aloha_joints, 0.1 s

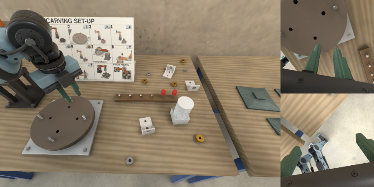R joints 133 111 -76 133 -75 111 -120, 253 -482 204, -1 0 -100, -58 -82 0, 110. L joints 114 49 -73 113 -90 103 -65, 473 230 147, 0 1 -100, 78 -62 -1, 26. Torso joints 355. Base. Head 0 50. Camera 209 0 471, 64 0 -77, 0 -100 0
[1.993, 0.851, -1.274, 1.972, -1.562, 1.802, -1.131, 0.24, 2.313, 1.929, -1.324, 2.320, -1.310, 1.945, -2.096, 1.00, 0.355, 0.000, 0.000, 0.000, -0.001, 0.873]

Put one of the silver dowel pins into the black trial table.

[1.985, 0.715, -1.317, 1.845, -1.619, 1.759, -1.073, 0.24, 2.313, 1.931, -1.327, 2.322, -1.313, 1.944, -2.097, 1.00, 0.355, 0.000, 0.000, 0.000, 0.001, 0.873]
